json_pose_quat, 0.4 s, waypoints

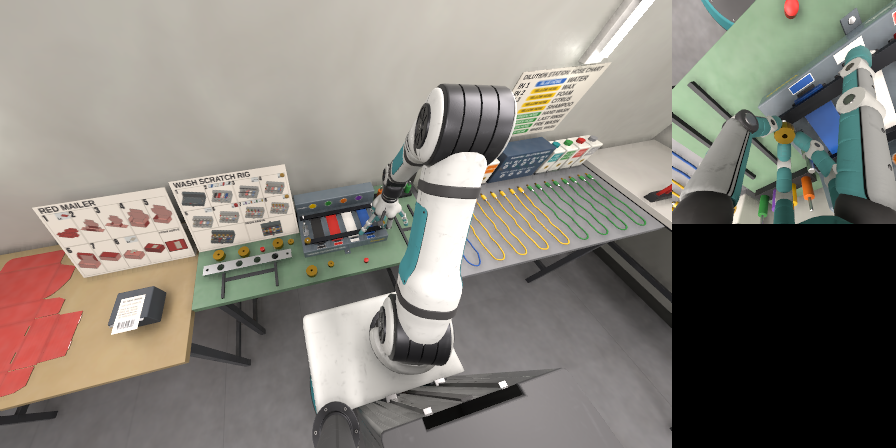R 486 -148 98, 1 0 -100, 100 -2 1, 22, tips 0 -18 146, 99 -32 141, 11 16 146, -11 16 146, -92 -30 144. Base. Head -14 54. Camera 13 168 837, 56 -14 -81, -25 -97 0
{"arm": {"position": [0.486, -0.148, 0.098], "rotation": [0.001, 0.713, 0.701, 0.003], "gripper": 0.022, "thumb": [0.000, -0.018, 0.146], "index": [0.099, -0.032, 0.141], "middle": [0.011, 0.016, 0.146], "ring": [-0.011, 0.016, 0.146], "little": [-0.092, -0.030, 0.144]}, "base": [0.000, 0.000, 0.000], "head": [-0.250, 0.950]}

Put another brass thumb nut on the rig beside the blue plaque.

{"arm": {"position": [0.488, -0.151, 0.094], "gripper": 0.007, "thumb": [0.000, -0.007, 0.141], "middle": [0.006, 0.009, 0.141], "ring": [-0.005, 0.008, 0.141], "little": [-0.091, -0.029, 0.145]}}
